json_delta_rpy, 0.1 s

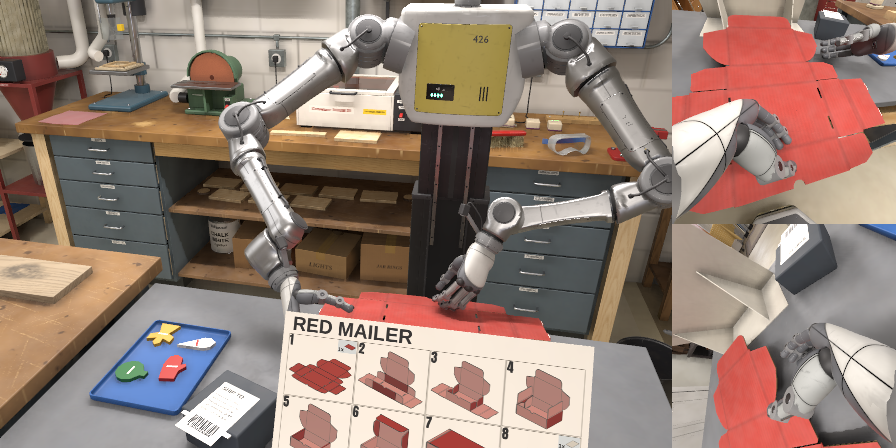R 662 -184 909, 6 98 -21, 82 -17 -54, 75, tips 11 5 134, 25 96 135, 7 96 135, -12 97 132. L 405 2 857, -19 -60 -78, -96 -6 28, 27, tips 15 -29 134, 25 -72 135, 6 -73 135, -11 -72 131. Base. Camera 1538 18 1568, -88 -21 -43, -23 97 -1

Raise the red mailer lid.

{"left": {"position": {"x": -0.3, "y": -0.2, "z": -0.6}}}
